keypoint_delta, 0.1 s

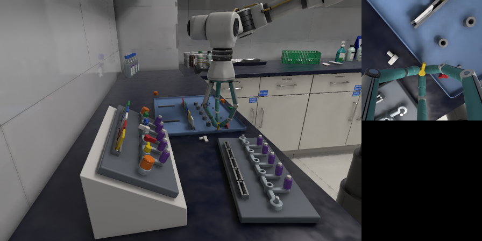R 117 287 665, 0 100 0, 88 0 48, 7, tips 0 -10 198, 9 6 198, -7 5 198. Base. Camera 326, -1 38 92, 100 2 0

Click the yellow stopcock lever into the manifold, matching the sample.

R500483500494501498504501503t500517493i478487490m521488490 B500500500
